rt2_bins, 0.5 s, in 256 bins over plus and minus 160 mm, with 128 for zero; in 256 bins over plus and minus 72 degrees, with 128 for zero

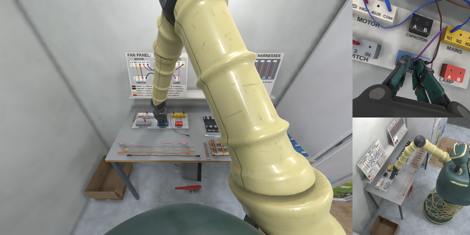R 774 -129 55, 31 -10 -95, -32 -95 -1, 17. Base. Head -18 40. Camera 131 -27 638, 73 -24 -64, -31 -95 0

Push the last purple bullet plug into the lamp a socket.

0 119 129 152 128 128 128 216 128 128 128 128 128
